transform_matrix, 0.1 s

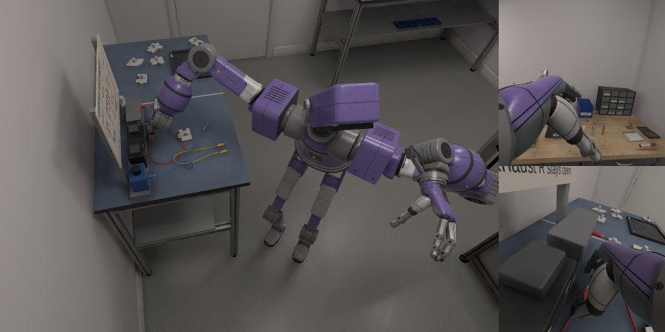R 256 -696 29, 24 -25 -94, -71 -70 0, 23, tips 16 20 106, 17 73 107, 6 44 74, -10 40 66. L 416 342 454, 77 -17 -61, -50 -76 -41, 96, tips 15 12 123, 21 -106 124, 4 -106 125, -13 -107 122. Base. Camera 899 146 1172, -52 -27 -81, -51 86 4
right matrix: 0.657 -0.714 0.242 0.256 -0.670 -0.700 -0.247 -0.696 0.346 0.000 -0.938 0.029; gripper: 0.023; thumb: 0.016 0.020 0.106; index: 0.017 0.073 0.107; middle: 0.006 0.044 0.074; ring: -0.010 0.040 0.066
left matrix: 0.401 -0.496 0.770 0.416 -0.622 -0.764 -0.168 0.342 0.672 -0.412 -0.615 0.454; gripper: 0.096; thumb: 0.015 0.012 0.123; index: 0.021 -0.106 0.124; middle: 0.004 -0.106 0.125; ring: -0.013 -0.107 0.122
base: 0.000 0.000 0.000

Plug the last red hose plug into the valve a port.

right matrix: 0.657 -0.715 0.241 0.261 -0.670 -0.699 -0.249 -0.702 0.346 0.002 -0.938 0.014; thumb: 0.016 0.021 0.106; index: 0.016 0.073 0.107
left matrix: 0.401 -0.496 0.770 0.416 -0.623 -0.764 -0.168 0.342 0.672 -0.412 -0.615 0.454
